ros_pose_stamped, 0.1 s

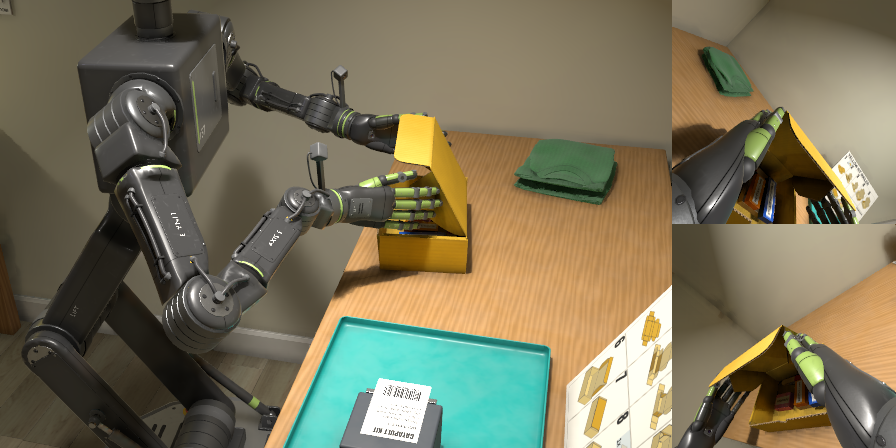R 411 29 999, 13 97 -20, 99 -15 -8, 30, tips 55 104 74, 28 144 96, 4 152 103, -17 144 98, -40 123 85. L 436 165 1015, 43 -90 -1, -89 -43 14, 29, tips 55 -104 75, 26 -143 97, 5 -154 101, -17 -145 97, -40 -123 85. Base. Camera 529 -1366 1732, -13 85 -50, 99 14 -2
right_pose: {position: {x: 0.4110, y: 0.0291, z: 0.9987}, orientation: {x: -0.604, y: -0.485, z: -0.459, w: 0.435}}
right_gripper: {position: 0.0296}
right_thumb: {thumb_x: 0.0553, thumb_y: 0.1036, thumb_z: 0.0745}
right_index: {index_x: 0.0276, index_y: 0.1440, index_z: 0.0957}
right_middle: {middle_x: 0.0039, middle_y: 0.1524, middle_z: 0.1029}
right_ring: {ring_x: -0.0174, ring_y: 0.1444, ring_z: 0.0980}
right_little: {little_x: -0.0398, little_y: 0.1228, little_z: 0.0850}
left_pose: {position: {x: 0.4356, y: 0.1653, z: 1.0153}, orientation: {x: 0.626, y: -0.333, z: 0.569, w: 0.417}}
left_gripper: {position: 0.0295}
left_thumb: {thumb_x: 0.0555, thumb_y: -0.1038, thumb_z: 0.0748}
left_index: {index_x: 0.0264, index_y: -0.1426, index_z: 0.0969}
left_middle: {middle_x: 0.0054, middle_y: -0.1540, middle_z: 0.1014}
left_ring: {ring_x: -0.0169, ring_y: -0.1448, ring_z: 0.0975}
left_little: {little_x: -0.0398, little_y: -0.1229, little_z: 0.0848}
base: {forward: 0.0000, left: 0.0000, turn_left: 0.000}

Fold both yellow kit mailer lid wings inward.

right_pose: {position: {x: 0.4045, y: 0.0330, z: 0.9891}, orientation: {x: -0.589, y: -0.498, z: -0.464, w: 0.436}}
right_gripper: {position: 0.0146}
right_thumb: {thumb_x: 0.0555, thumb_y: 0.1038, thumb_z: 0.0748}
right_index: {index_x: 0.0259, index_y: 0.1378, index_z: 0.1029}
right_middle: {middle_x: 0.0031, middle_y: 0.1515, middle_z: 0.1048}
right_ring: {ring_x: -0.0174, ring_y: 0.1445, ring_z: 0.0978}
right_little: {little_x: -0.0389, little_y: 0.1233, little_z: 0.0842}
left_pose: {position: {x: 0.4282, y: 0.1604, z: 1.0079}, orientation: {x: 0.609, y: -0.343, z: 0.576, w: 0.424}}
left_gripper: {position: 0.0142}
left_thumb: {thumb_x: 0.0556, thumb_y: -0.1037, thumb_z: 0.0747}
left_index: {index_x: 0.0257, index_y: -0.1404, index_z: 0.0992}
left_middle: {middle_x: 0.0026, middle_y: -0.1472, middle_z: 0.1088}
left_ring: {ring_x: -0.0184, ring_y: -0.1402, ring_z: 0.1025}
left_little: {little_x: -0.0398, little_y: -0.1230, little_z: 0.0842}
base: {forward: -0.0001, left: 0.0000, turn_left: -0.001}
